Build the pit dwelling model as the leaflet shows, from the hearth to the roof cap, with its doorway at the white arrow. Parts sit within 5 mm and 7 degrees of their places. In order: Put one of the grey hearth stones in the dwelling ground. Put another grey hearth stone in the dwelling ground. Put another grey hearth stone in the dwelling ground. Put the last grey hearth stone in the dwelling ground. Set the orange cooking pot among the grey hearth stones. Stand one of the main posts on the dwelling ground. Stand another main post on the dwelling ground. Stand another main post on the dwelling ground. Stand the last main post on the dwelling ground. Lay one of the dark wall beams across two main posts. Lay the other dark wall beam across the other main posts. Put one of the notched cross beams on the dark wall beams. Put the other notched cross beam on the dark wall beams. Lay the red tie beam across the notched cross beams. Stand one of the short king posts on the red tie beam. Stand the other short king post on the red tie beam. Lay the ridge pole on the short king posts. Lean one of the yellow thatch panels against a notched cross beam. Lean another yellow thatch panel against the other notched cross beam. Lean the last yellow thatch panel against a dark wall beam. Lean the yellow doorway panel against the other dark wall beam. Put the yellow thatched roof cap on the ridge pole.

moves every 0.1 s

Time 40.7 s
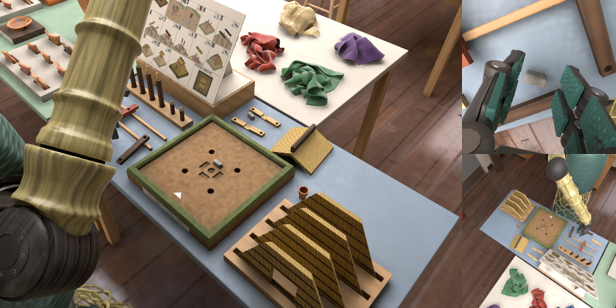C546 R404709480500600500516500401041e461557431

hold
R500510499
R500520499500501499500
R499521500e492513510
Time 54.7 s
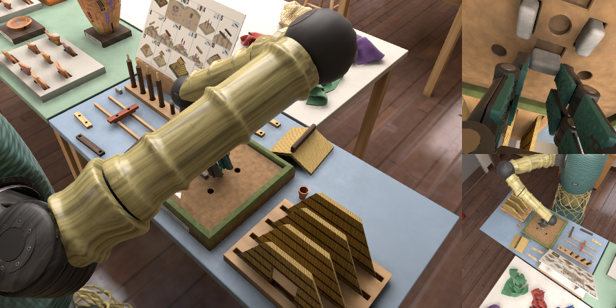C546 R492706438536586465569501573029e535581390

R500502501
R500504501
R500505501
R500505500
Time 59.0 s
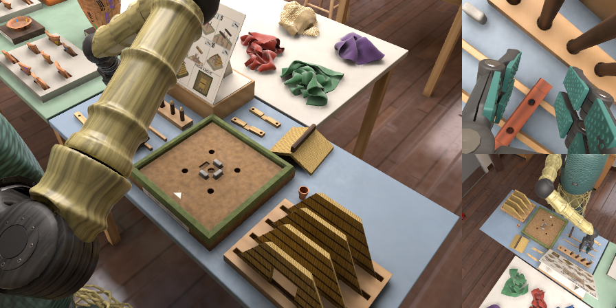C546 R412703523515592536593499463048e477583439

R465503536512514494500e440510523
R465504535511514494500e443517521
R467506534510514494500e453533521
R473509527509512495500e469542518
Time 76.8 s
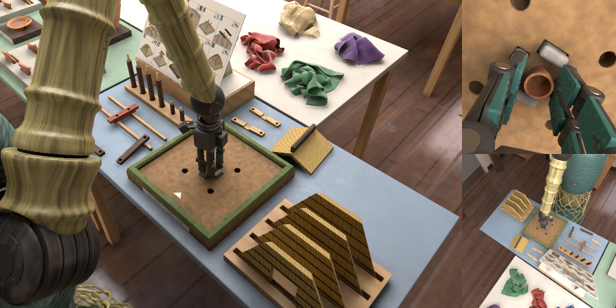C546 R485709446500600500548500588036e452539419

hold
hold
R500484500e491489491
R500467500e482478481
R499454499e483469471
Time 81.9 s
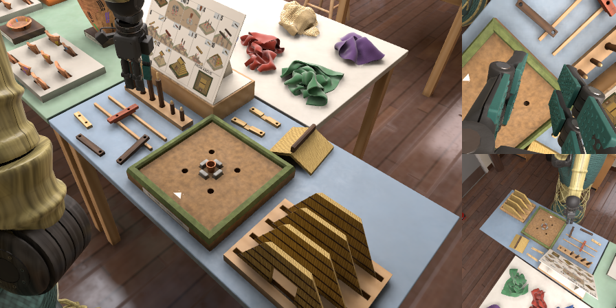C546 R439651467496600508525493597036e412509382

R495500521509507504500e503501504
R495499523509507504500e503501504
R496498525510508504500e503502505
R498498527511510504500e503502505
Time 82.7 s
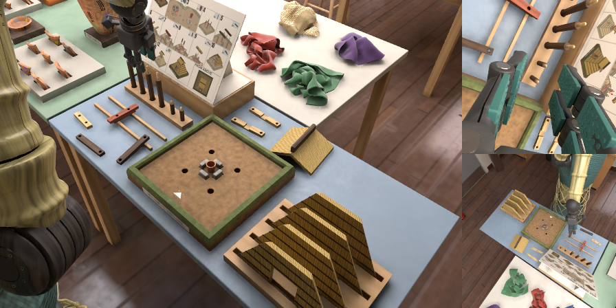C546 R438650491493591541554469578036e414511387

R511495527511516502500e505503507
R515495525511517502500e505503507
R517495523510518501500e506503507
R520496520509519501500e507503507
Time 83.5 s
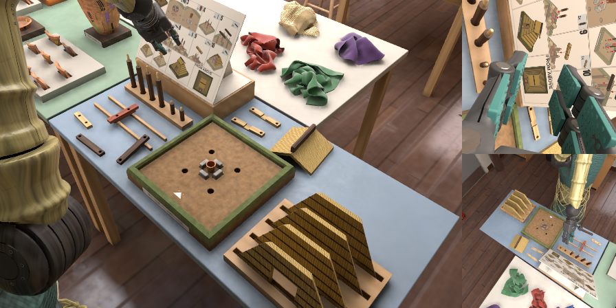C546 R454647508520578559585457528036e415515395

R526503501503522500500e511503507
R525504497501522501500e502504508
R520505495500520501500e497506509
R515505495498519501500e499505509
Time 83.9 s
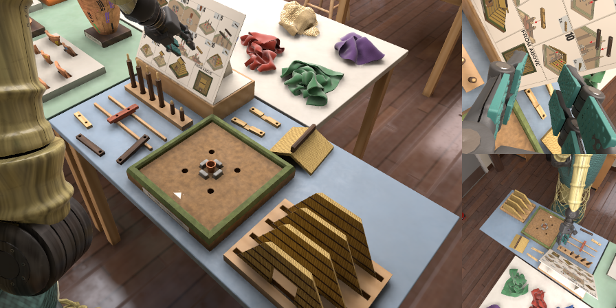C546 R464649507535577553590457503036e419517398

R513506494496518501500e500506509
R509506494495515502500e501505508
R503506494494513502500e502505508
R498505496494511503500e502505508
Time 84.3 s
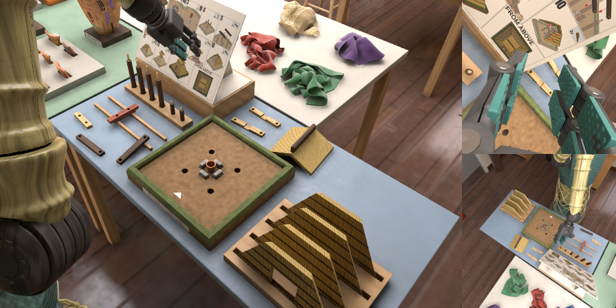C546 R469652504545582537589459481036e420519401

R494505497493509505500e503505507
R492505498493507506500e503504507
R488505498492506506500e504504507
R484504499492505507500e504504506
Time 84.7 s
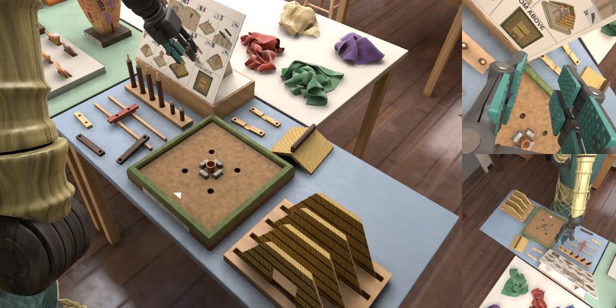C546 R466654503542587524590464475036e421521404

R482504500493504509500e504504505
R481503500493503510500e504503505
R480503500493502510500e504503505
R480502501494501510500e504503504
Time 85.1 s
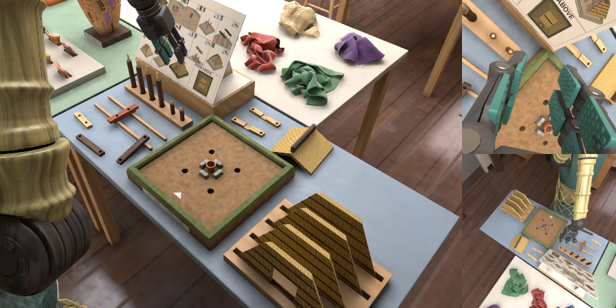C546 R457655503529595511593474473036e422522407

R479501501495500510500e504503504
R479500501496500509500e504502503
R480500502496500509500e504502504
R481499502497500509500e504503504
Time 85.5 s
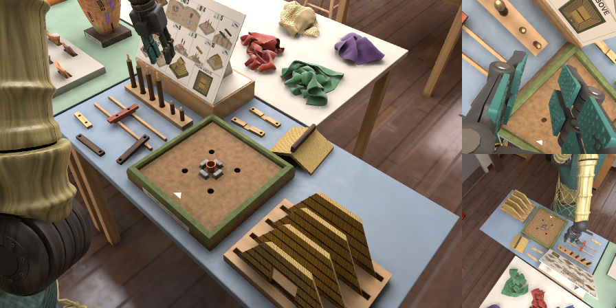C546 R447656504516599505596486474036e423523408

R483499502497499508500e504502503
R485499502498499507500e503502503
R487498502498499507500e503502502
R489499501498499506500e502502502
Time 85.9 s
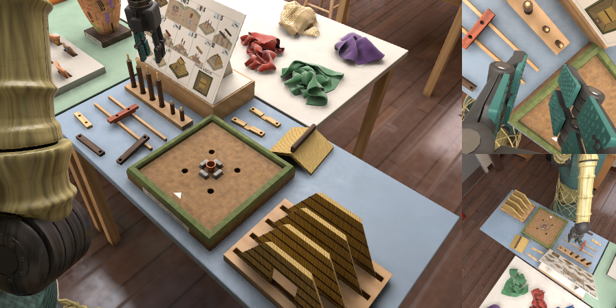C546 R441655504506600502597495476036e424524409

R491499501499500504500
R494499501500500502500
R497499500500500502500
R499500500
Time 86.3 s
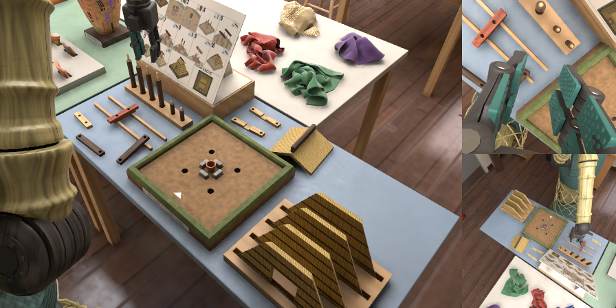C546 R438655505501600500597499476036e425524410

hold
hold
hold
R500499500
hold
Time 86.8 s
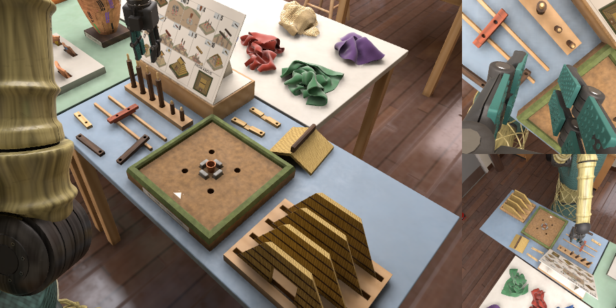C546 R438655505500600500597500476036e425524410

R500499499
R500499499
hold
hold
hold
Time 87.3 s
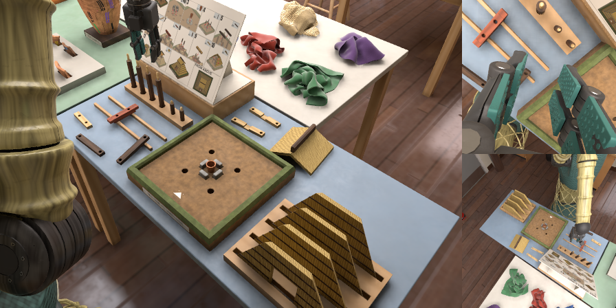C546 R438655505500600500597500476036e425524409

R500510509500507500500
R500520518500514500500
R499528524499517500500
R500528525500518500500
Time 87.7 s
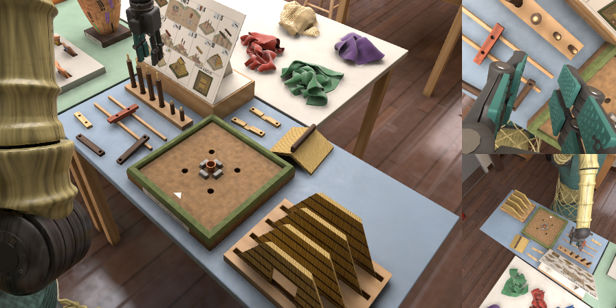C546 R438662511500600499592500460036e422531417

R500527524500519500500
R499526524500519500500e498526525
R499525523501517499500e502523522
R500521519501514500500e498520518
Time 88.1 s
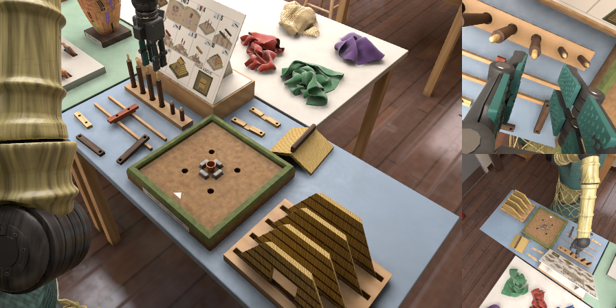C546 R438674522500600499577499437036e421542429

R499511510501508500500e496512510
hold
R500499499
hold
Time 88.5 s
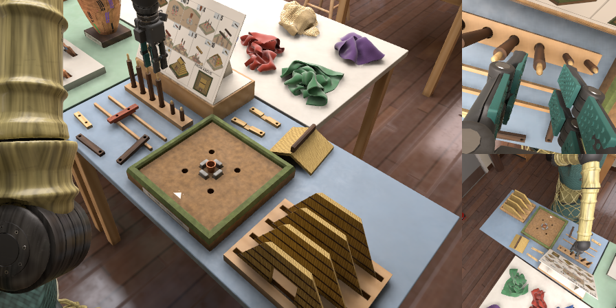C546 R438677524500600500573500431036e420545431

hold
hold
R500509500499500500500e508504504
R500518500e515509508
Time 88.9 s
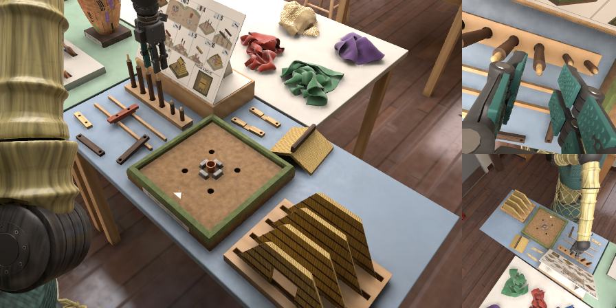C546 R438678524500600499573500431036e421546432

R502524500e513511509
R501523500
R498521500
R498521500
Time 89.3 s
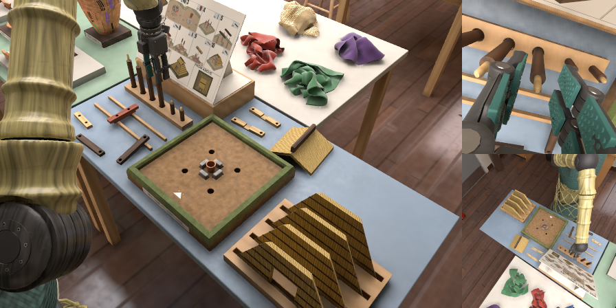C546 R438688525500600499573499431036e424551436

R500519500
R501514500
R500509499
R499506499
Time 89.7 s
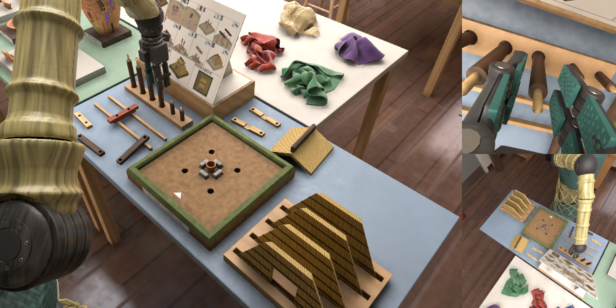C546 R438694525500600499573499431036e425555438

hold
hold
R500499500500500500472
hold
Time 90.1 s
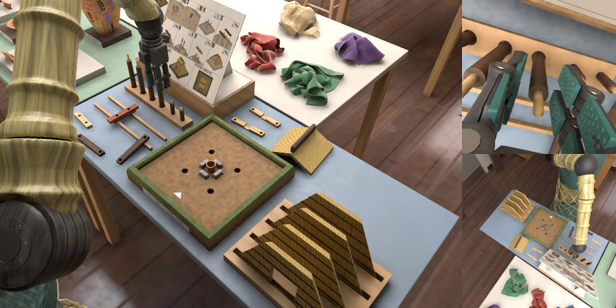C546 R438695524500600499573499431035e425555438

hold
hold
hold
R500500500
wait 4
R500501500
hold
hold
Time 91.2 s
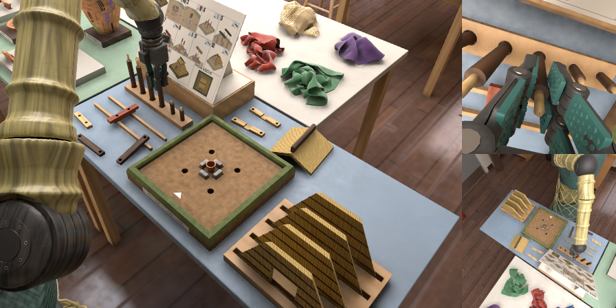C546 R438695525500600499573499431013e425555439

R500493500
R500483500
R500472499
R501466496
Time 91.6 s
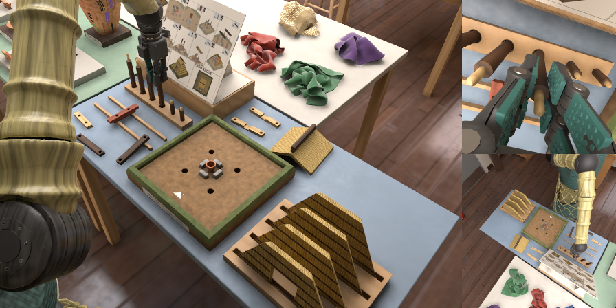C546 R438689524500600499573499431013e424551436

R509462488
R518463479
R526472470
R531485463
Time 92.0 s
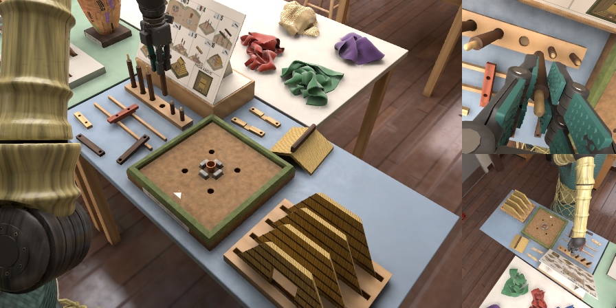C546 R445674516500600500573500431013e428539426

R534497461
R534502460
R534505460
R535505460
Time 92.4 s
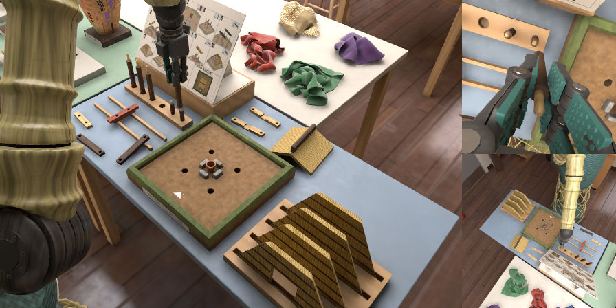C546 R458674501500600499573500431013e437531417

R534506460
R534507460
R534506460
R534506460
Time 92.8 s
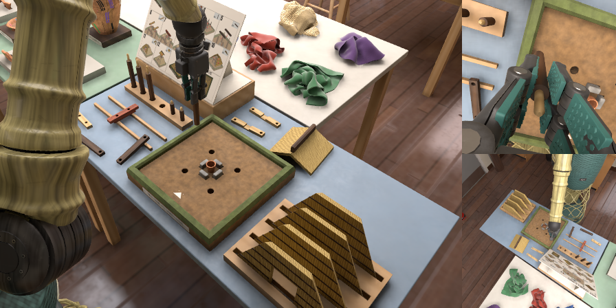C546 R475677481500600499573500431013e448526410

R534506460500500499500
R534506460
R534507460
R533507461
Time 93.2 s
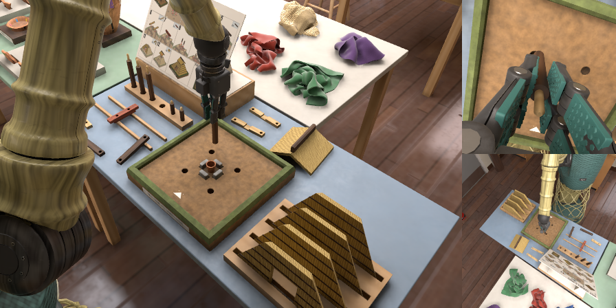C546 R488679466500600500573500431013e460523401

R533509461
R532510463
R525512471
R517512480
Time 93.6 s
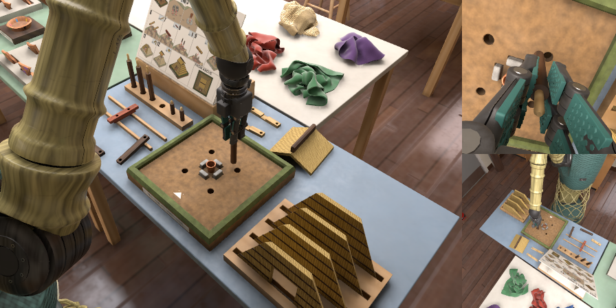C546 R503684448500600500573500431013e471523395

R508508490
R502502497
hold
hold
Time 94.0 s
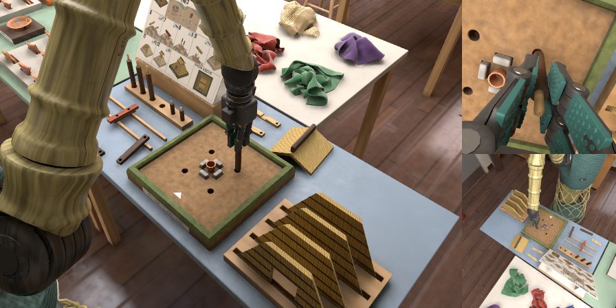C546 R505686445500600499573499431013e473524395

hold
R499500501
hold
R498499501
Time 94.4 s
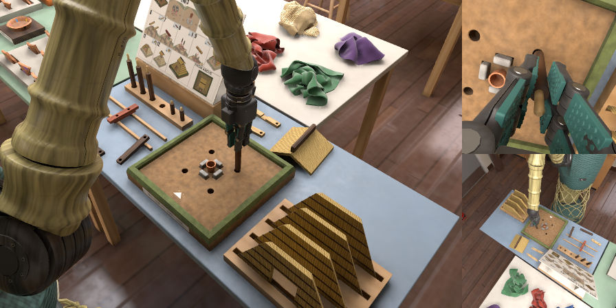C546 R505687446500600499573499431013e473524395

R499499501
hold
hold
hold
R499501500
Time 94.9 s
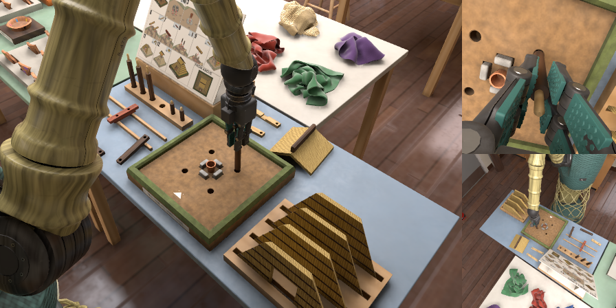C546 R504686446500600499573499431013e472524395

R499503500
R500504499
R500505499
R499505500
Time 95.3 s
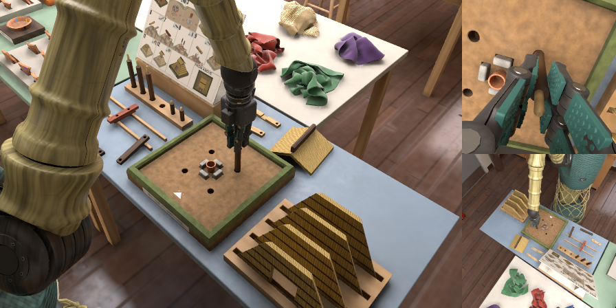C546 R504688446500600500573500431013e473525396

R499506500
R500506500
R500505500
R500505500
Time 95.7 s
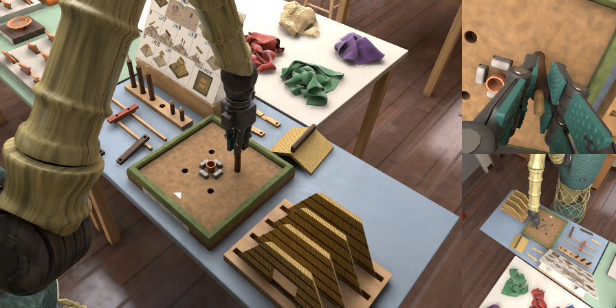C546 R504691446500600499573499431013e474527398

R499505500
R499505500
R500505500
R500505499
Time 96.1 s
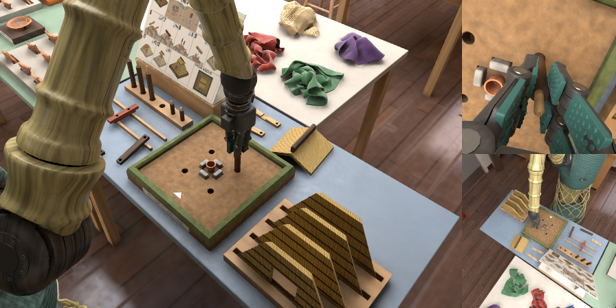C546 R504693446500600499573499431013e475528400

R500506499
R499505500
hold
R500500500
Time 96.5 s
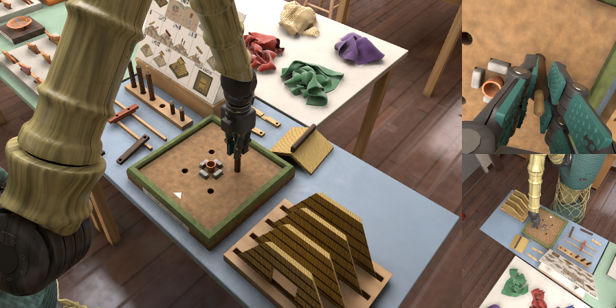C546 R504695446500600500573499431013e475529401

hold
hold
hold
hold
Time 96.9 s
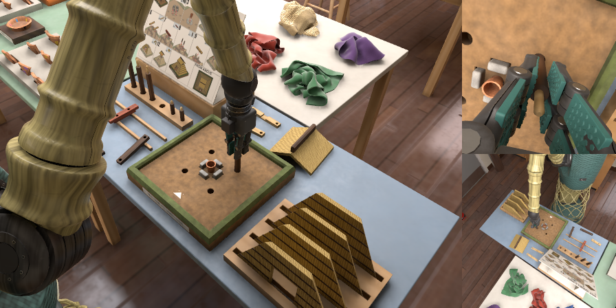C546 R504695446500600500573500431013e476529400

hold
R499500500500500500514
hold
hold
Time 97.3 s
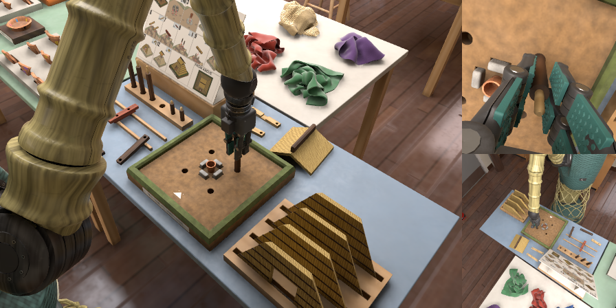C546 R504695446500600500573500431025e476529400

hold
R500499500
hold
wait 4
R500500499
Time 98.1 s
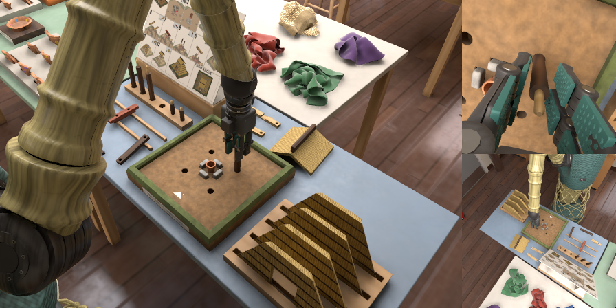C546 R504695446500600500573500431027e476529400

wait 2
R500499500
hold
R500498500
R499485500
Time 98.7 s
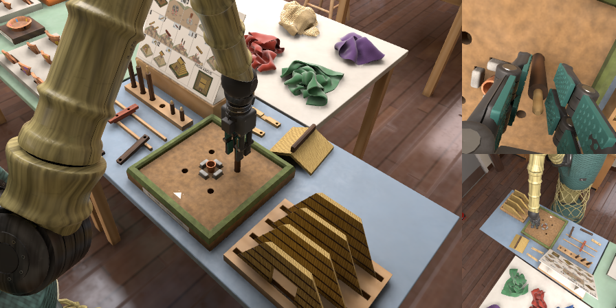C546 R504694445500600500573500431027e476529400

R499468500
R495456504500497500500
R489453510499494500508
R479465523499490500500
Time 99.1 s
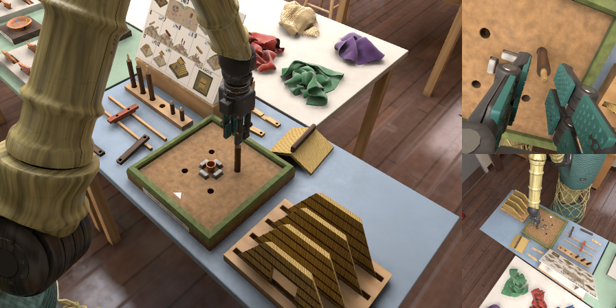C546 R502678447500600500575500434028e469520391

R470480536500488500500
R464491542500487500500
R463497542499486501500
R463499542500486501500
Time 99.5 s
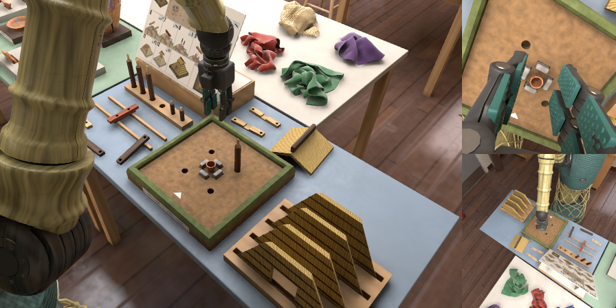C546 R488672464500600499587499450035e460520395

R463500542500486501500
R463501542501486500500
R463501542501486500500
R463501542500487501500
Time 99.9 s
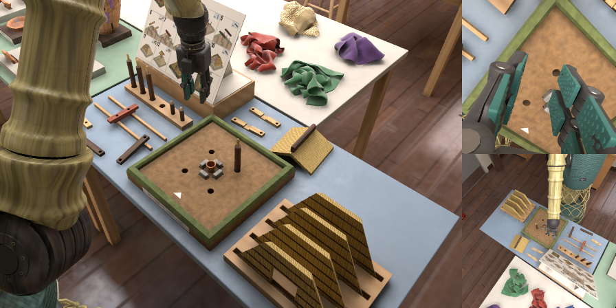C546 R473672482501600499595499469035e454524405

R463500542500486501500
R463501542501486501500
R463501542501486500500
R463501541501486500500
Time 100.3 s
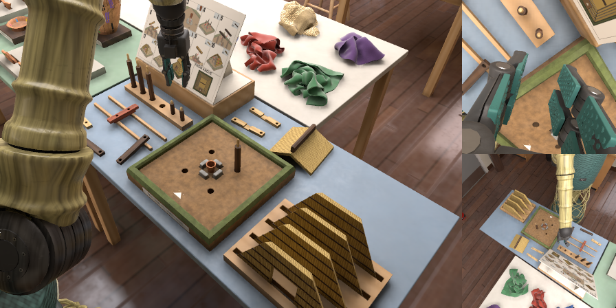C546 R457672501500600498599499490035e449531415

R463501541501487501500
R463501542501487501500
R464501542500486500500
R464503541500486500500
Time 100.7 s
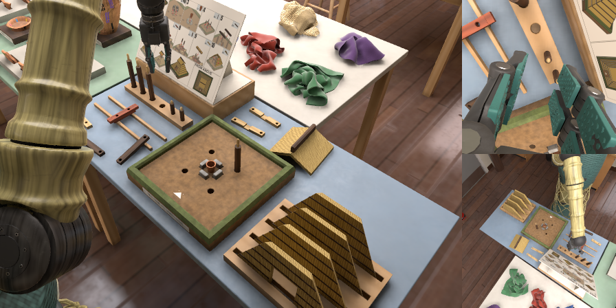C546 R443673517500600498600500508035e443540426

R465505539501487500500
R471508532501489501500
R479510523501492501500
R491507512501496500500
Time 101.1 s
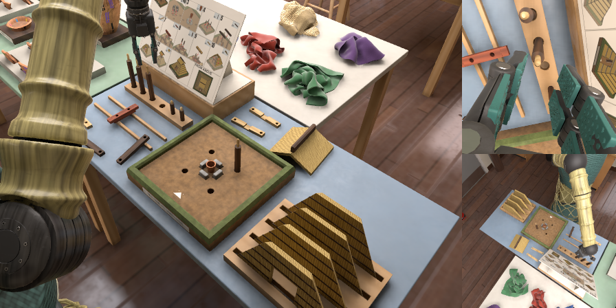C546 R429676533500600498596501527035e439551435

R497502504
hold
hold
R500510499
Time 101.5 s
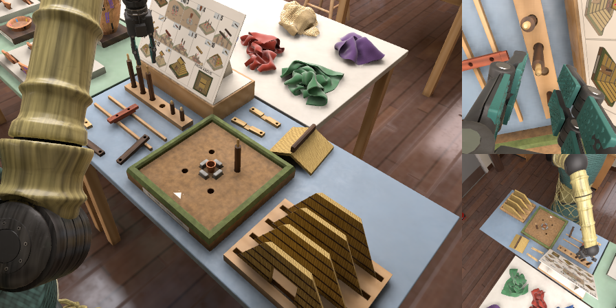C546 R428677534500600499596500528035e438552436

R500519499
R500523499
R500521499
R499521498
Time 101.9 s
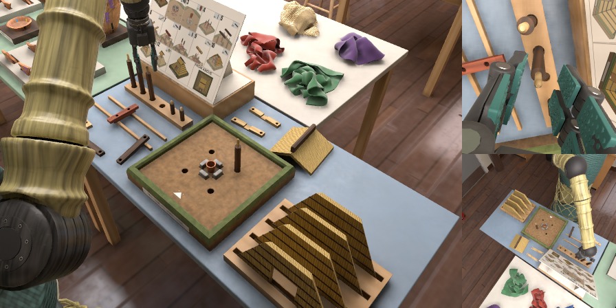C546 R428686534500600499596500528035e438556439

R499521499
R500518500
R500514500
R500510499
